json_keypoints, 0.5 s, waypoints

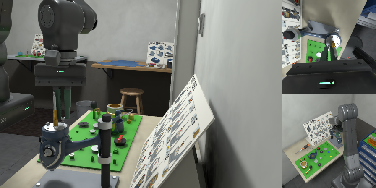R 485 -251 175, 0 0 -100, -94 -35 1, 8. Base. Camera 747 -768 373, -13 96 -25, 99 15 5
{"arm": {"points": [485.6, -250.7, 295.2, 498.2, -246.0, 175.1, 471.9, -255.9, 175.3]}, "base": [0.0, 0.0, 0.000]}

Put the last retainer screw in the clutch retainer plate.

{"arm": {"points": [485.0, -250.2, 291.2, 496.6, -245.9, 171.2, 472.2, -255.0, 171.3]}, "base": [-0.1, 0.0, 0.000]}
